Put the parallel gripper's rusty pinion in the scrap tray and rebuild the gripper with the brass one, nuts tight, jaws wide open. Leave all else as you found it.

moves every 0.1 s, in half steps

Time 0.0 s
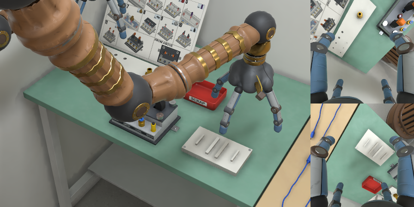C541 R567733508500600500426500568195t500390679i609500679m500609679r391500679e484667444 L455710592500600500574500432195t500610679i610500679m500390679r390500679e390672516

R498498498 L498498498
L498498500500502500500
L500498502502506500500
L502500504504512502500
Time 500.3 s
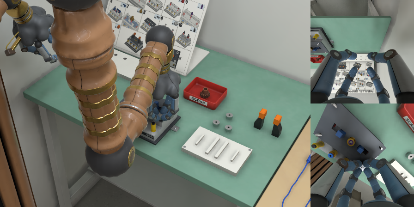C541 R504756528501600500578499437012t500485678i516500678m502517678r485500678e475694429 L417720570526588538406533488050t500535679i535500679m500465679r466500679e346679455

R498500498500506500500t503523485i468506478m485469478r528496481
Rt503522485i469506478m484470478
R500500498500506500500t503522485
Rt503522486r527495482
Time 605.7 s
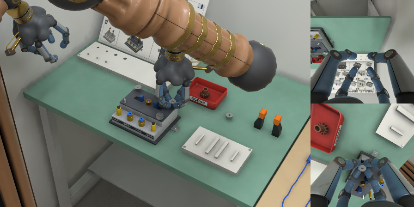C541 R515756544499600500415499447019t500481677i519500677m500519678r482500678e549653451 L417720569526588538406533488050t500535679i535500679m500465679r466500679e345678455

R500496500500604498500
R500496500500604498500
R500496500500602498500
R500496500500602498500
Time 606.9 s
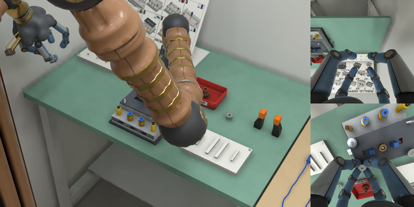C541 R515756544500600500524500597018t500480677i519500677m500518678r482499678e513683440 L417720569526588538406533488050t500535679i535500679m500465679r466500679e345678455

R498496500500602498500e447522505
R498496500500602498500e453518506
R498496500500602498500e459514506
R500496500500602498500e463510507
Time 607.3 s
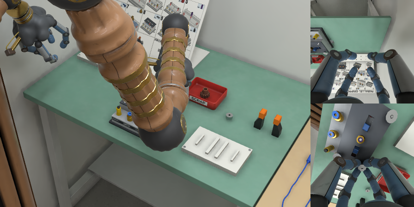C541 R515756544500600499586500552018t500480677i518500677m499518678r481499678e502687441 L417720569526588538406533488050t500535679i535500679m500465679r466500679e346678455

R500496500500602500500e467508505
R498496500502602498500m500484491e472508503
R498496500500602498500e476506504
R498496500500600500500i485500491r517502490e480506504
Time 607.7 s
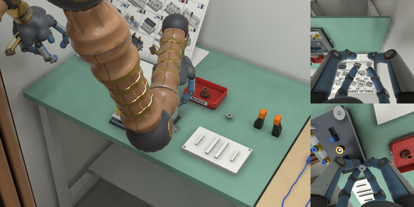C541 R515756544500600499597500476018t500480677i518500677m499518678r481499678e496689443 L417720569526588538406533488050t500535679i535500679m500465679r466500679e346678455

R498496500500598498500e482504504
R498496500500598498500e482504502
R498496500502596498500e484502503
R498496500502596498500e486502501
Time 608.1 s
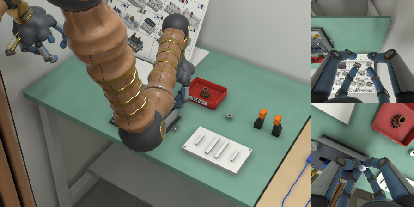C541 R515756544500600499554500416018t500481677i518500677m500519678r481500678e492690443 L417720570526588538406533488050t500535679i535500679m500465679r466500679e346678455

R498496500500592500500
R500496500500574500500
R500496500500552500500
R500496500502526498500
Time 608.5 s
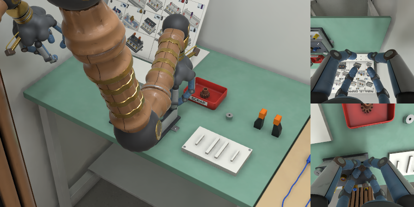C541 R515756544499600499500499400018t500481677i518500677m500519678r481500678e490690444 L417720570526588538406533488050t500535679i535500679m500465679r466500679e346678455

hold
hold
R500496500500498500500t500506497i490500494m500489494r511500494
Rt500501500i497500499m500497499r503500499
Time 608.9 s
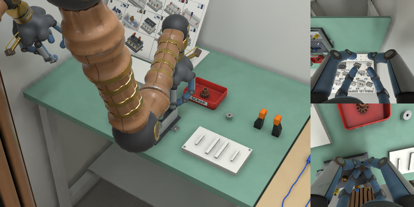C541 R515756544500600500497500400019t500481677i519500677m500519678r481500678e489690444 L417720569526588538406533488050t500535679i535500679m500465679r466500679e345678455

Rt500499500i501500500m500501500r499500500
Rt500499500i501500500m500501500r499500500
Rt500498499i502500499m500501499r499500499
Rr499500499
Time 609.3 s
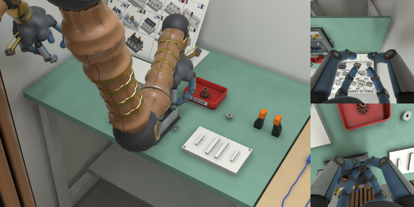C541 R515756544500600500497500400023t500479677i521500677m500522679r479501678e489690444 L417720570526588538406533488050t500535679i535500679m500465679r466500679e346678455

Rt500499500i501500500
Rt500501500
R498496498t500501500
hold
R498494498
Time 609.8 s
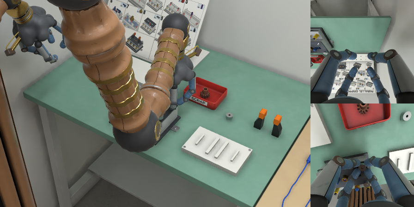C541 R515756544500600500497500400023t500479677i522500677m500522678r478501678e489690444 L417720570526588538406533488050t500535679i535500679m500465679r466500679e346678455

hold
R498496498500494500500
R498498498500474500500
R500498500500450500500
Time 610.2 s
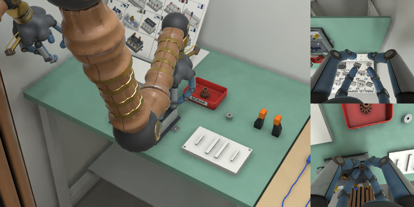C541 R515755544500600500502500400023t500479677i522500677m500522678r478501678e489690444 L417720570526588538406533488050t500535679i535500679m500465679r466500679e346678455

R500498500500426500500
R498498498500410500500e518498498
R498498498500404500500e520496496
R500498498500402500500e520496498
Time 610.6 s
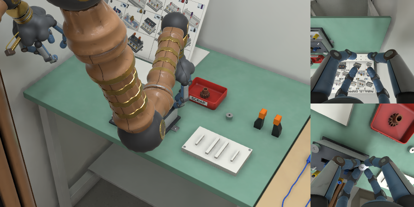C541 R515755544500600500565500424023t500479677i522500677m500522678r478500678e492690443 L417720570526588538406533488050t500535679i535500679m500465679r466500679e346678455

R500498498500402502500e520496498
R500498496500404502500e520496496
R500498498500402500500e522494496
R500500498500400500500e526492496
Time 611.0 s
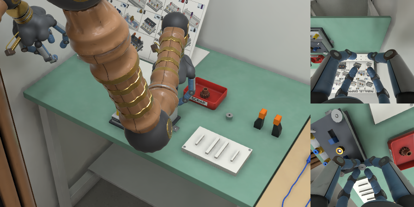C541 R515755544500600500598500479023t500479677i522500677m500522678r478500678e496689442 L417720570526588538406533488050t500535679i535500679m500465679r466500679e345678455

R500500498500398500500t500499500m500502500r499500500e530490497
R500500498500398500500e534490497
R500500498500398500500e540488498
R498498498500398502500t500499501i501500501r499500501e544486498
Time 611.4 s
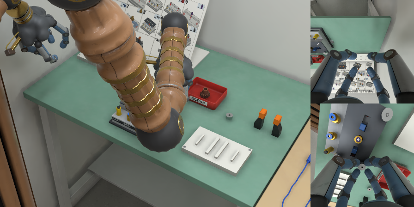C541 R515755544501600500578499563026t500478677i522500677m500523678r477500678e503687441 L417720570526588538406533488050t500535679i535500679m500465679r466500679e345678455

R498496498500398502500e548482498
R498498498500400500500t500499501i501500501e552478499
R498498498500400500500i502500500r499500500e558474501
R500498498500398502500t500499501i502500500m500501501e562470504
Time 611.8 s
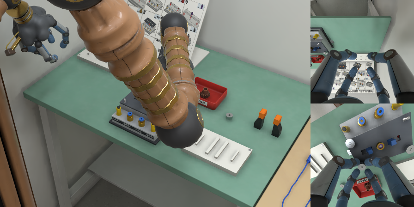C541 R515755544501600500511500599027t500477678i523500678m500524678r476500679e515683440 L417720570527588538406533488050t500535679i535500679m500465679r466500679e346678455

R500498500500398502500e564466506
R500498498500398500500t500499500e565460510
R500498498500398500500
R500498498500400502500
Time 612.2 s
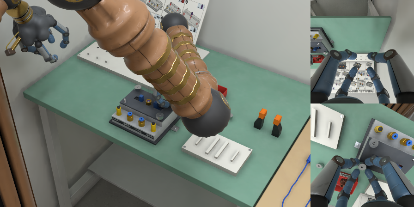C541 R515755544501600501445500584029t500476679i525500678m500525679r476500679e529674441 L417720570526588538406533488050t500535679i535500679m500465679r466500679e345678455

R498498498500400502500
R498498498500398502500
R498498500500398500500
R500496500500398500500
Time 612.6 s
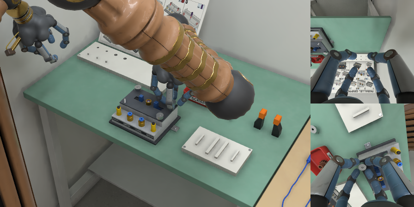C541 R515755544500600501402500521030t500475678i525500678m500525679r476500679e541664445 L417720569526588538406533488050t500535679i535500679m500465679r466500679e345678455

R498496498500398502500e549442531
R500498498500398502500
R500498500500400500500
R498496500500402500500
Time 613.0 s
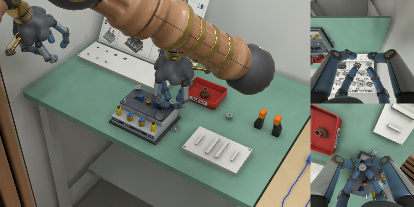C541 R516755544500600500422501438030t500475678i525500678m500525679r476500679e550652451 L417720569526588538406533488050t500535679i535500679m500465679r466500679e345678455

R498496500500418502500
R498498498500440502500
R498500498500468500500
R498502500500490500500
